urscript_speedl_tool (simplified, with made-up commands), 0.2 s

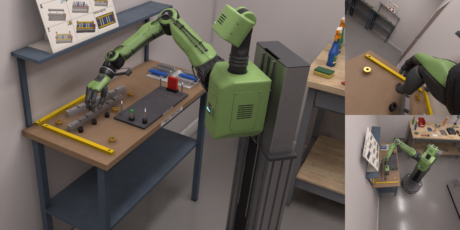R -275 863 1577, -14 96 -23, -48 -27 -83, 35, tips 15 21 125, 24 72 125, 6 72 125, -10 40 66. Base. Camera 964, 2 49 87, 100 -5 0

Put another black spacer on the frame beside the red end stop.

speedl(in_tool([0.000, -0.017, 0.067, 0.00, 0.00, 0.00]), a=5)
rq_move(161)
set_thumb([0.000, 0.000, 0.000])
set_index([0.000, 0.000, 0.000])
set_middle([0.000, 0.000, 0.000])
set_ring([0.000, 0.000, 0.000])
set_base([0.000, 0.000, 0.00])
